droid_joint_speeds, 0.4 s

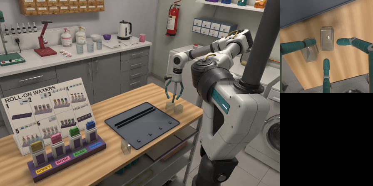R joints 73 144 -108 104 -82 59 -120, -14 -651 90, 1 0 -100, -24 -97 0, 52, tips 0 -32 200, 28 17 200, -28 16 200. Torso joints 442. Base. Camera 395 517 811, -13 -86 -49, -99 11 6

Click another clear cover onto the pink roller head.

[0.00, -0.01, -0.01, 0.00, -0.01, -0.01, 0.01, 0.70, 0.000, 0.000, 0.000, 0.000, 0.000, 0.000, 0.000, 0.000, 0.000, 0.000, 0.000, 0.000, 0.000]
